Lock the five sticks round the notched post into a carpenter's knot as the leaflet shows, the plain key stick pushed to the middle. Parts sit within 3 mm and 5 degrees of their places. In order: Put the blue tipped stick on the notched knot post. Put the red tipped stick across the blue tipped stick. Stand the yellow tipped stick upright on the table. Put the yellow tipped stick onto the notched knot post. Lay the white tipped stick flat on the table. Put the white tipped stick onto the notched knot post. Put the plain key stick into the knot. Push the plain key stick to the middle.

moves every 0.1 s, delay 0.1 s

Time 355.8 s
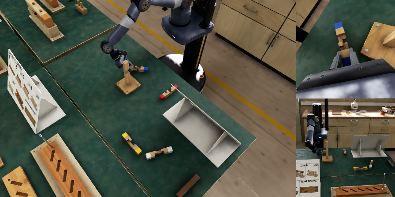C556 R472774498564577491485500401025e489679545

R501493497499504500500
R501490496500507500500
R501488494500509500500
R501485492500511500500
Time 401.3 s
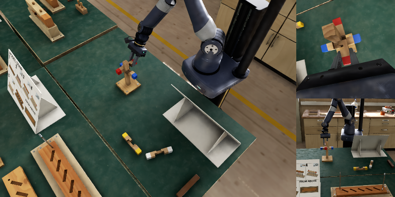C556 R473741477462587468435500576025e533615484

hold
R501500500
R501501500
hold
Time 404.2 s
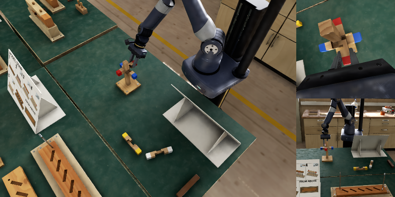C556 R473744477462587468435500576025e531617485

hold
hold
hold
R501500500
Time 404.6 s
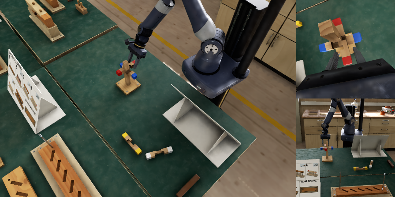C556 R473744477462587468435500576048e531617485

R501499500
R502496502
R504492503
R506488504
R507485505
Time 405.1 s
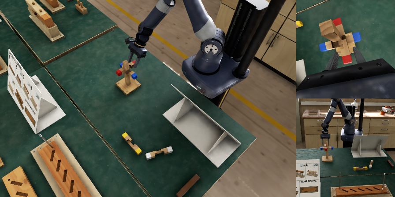C556 R474742478462587468435500576048e532616485

R509484504
R510484502
R511485499
R511487495
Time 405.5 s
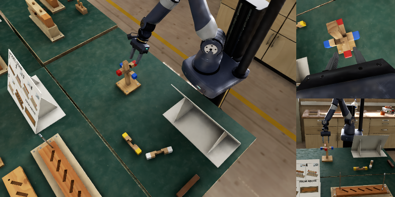C556 R478735480462587468435500576048e539611484

R513488491
R513489489
R511491489
R509493491
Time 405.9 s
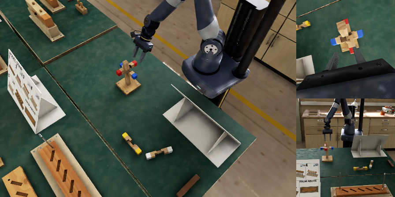C556 R483730476462587468435500576048e546607480

R507495494
R504496497
hold
hold
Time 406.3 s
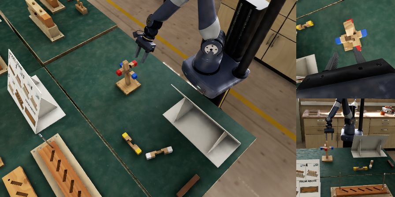C556 R486728474462587468435500576048e550605478

hold
R500500493501499500500
R501499486503497500500
R501498477505494500500
R500497470506493500500
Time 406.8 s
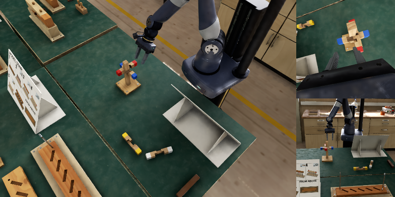C556 R486728470463588469433499575048e551605477

R500498463508491499500
R500498459509490499500
R499497458509490500500
R499498459509489500500
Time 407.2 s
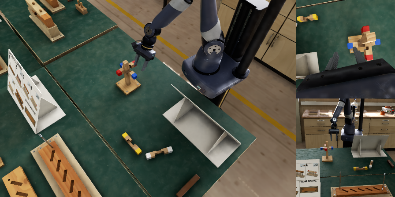C556 R486727455468591475424491565048e552604468

R498500460510489499500
R496502461510489499500
R495505463510488499500
R494507465510488499500
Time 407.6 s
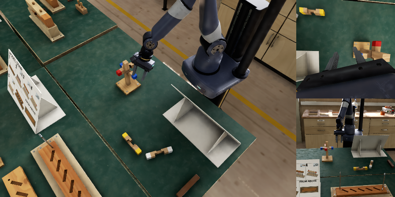C556 R484727437472595484415483549048e551604459

R492507466510488499500
R492507466511488499500
R492507466511487499500
R492507465511487499500
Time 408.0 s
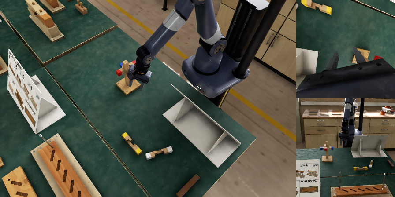C556 R481730422476597495407478530048e545609449

R492508465511488500500
R491508465510488500500
R492508467510488499500
R494510467511487499500
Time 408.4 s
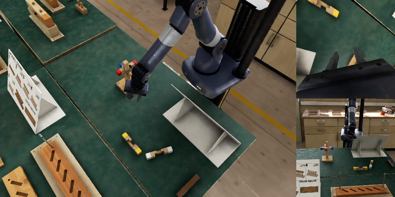C556 R477734407477597507403476508048e539616436

R497514467511487499500
R500517467511488499500
R503520468511488499500
R506523469510487500500
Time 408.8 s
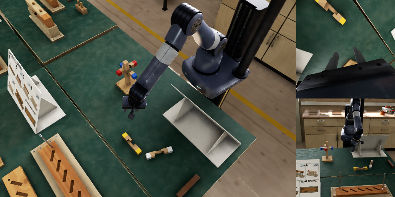C556 R475740392476595519403479486048e535626423

R507525470510487500500
R508525470511488499500
R508525469511488499500
R507523469510488500500
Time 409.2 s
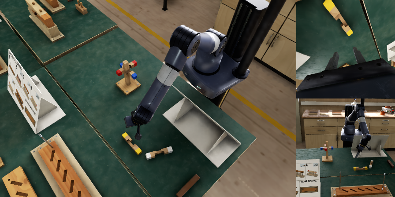C556 R478751378473591530408484464048e534640408

R507524469510488500500
R507524469511488499500
R507522472510488499500
R506519476508490500500
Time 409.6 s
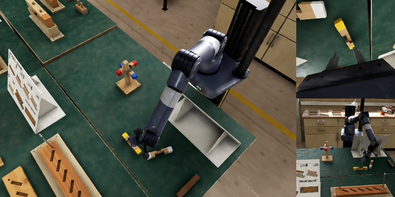C556 R481761364468586539416493446048e536658396

R505514482506493500500
R503510488504495500500
R501504495
R500500500500499500500
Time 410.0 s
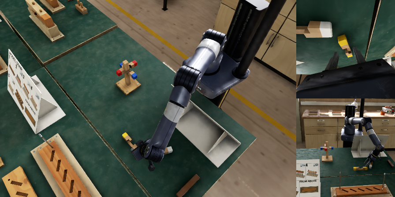C556 R483768355463582544423500436048e539671389

R500499501
hold
hold
R500501502
R499504503500500500497
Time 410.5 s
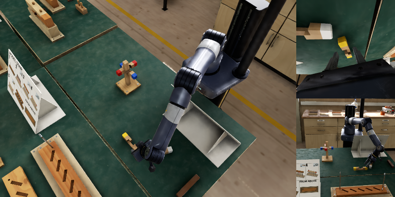C556 R483769355463582544423500436048e539672389

R498507504
R498509503
R498511504
R498512504500500500497
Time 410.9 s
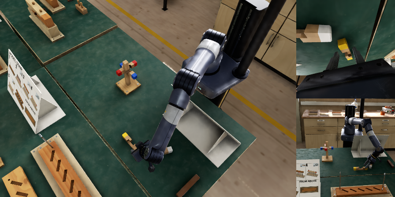C556 R482772356463582544423500436045e538674389

R498512504
R498510504
R499508504
R500505503
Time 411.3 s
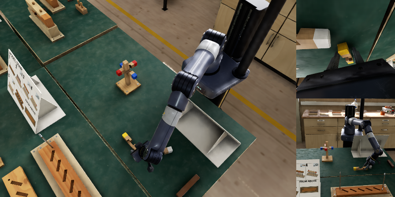C556 R481777357463582544423500436042e537678389

hold
R500500501499500500497
R500499501499500500460
R500499501500500499461
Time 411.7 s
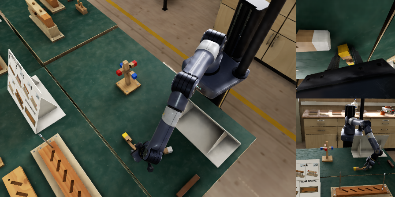C556 R481779357463582544423500436035e537679389

hold
R500499501500500500500
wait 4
R500498502
hold
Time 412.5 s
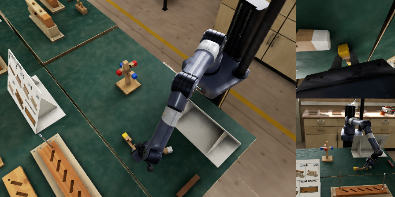C556 R481779357464582544423500436025e537679389

R500499502
hold
hold
R500495502499500500500
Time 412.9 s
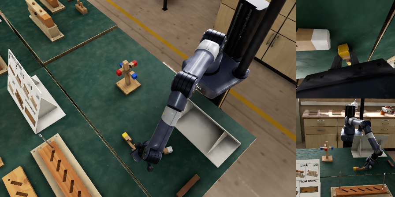C556 R481779358464582544423500436025e537678389

R500490503498500499500
R500485504497500498500
R500482506496500496500
R499480509494500494500
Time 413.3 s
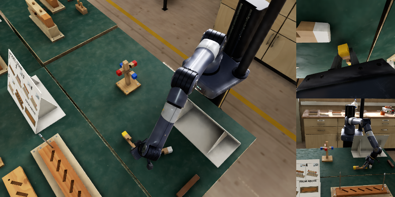C556 R481774359465584541423500436025e536673391

R499479512492500493500
R499481514490500491500
R498483515488500490500
R498484516487500490500
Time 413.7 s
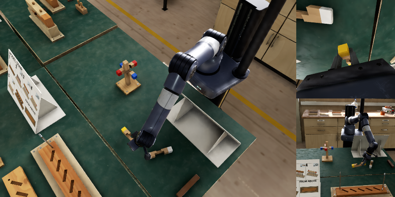C556 R480766363476593529424500435025e534659397

R499485516487500489500
R498484516488500488500
R498483516488500489500
R499483516487500489500
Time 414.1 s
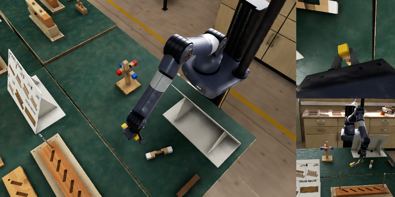C556 R479760370491599511424500435025e529646408

R499483516487500489500
R499484516488500489500
R498484515488500489500
R498486515487501489500
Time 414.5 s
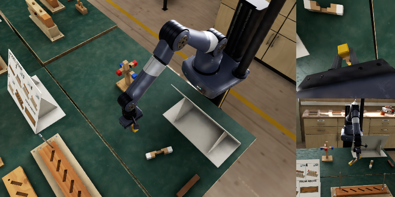C556 R479753376507599492424500435025e525639419

R498489515487500489500
R499493516487500489500
R499495515487500489500
R499497515487500489500
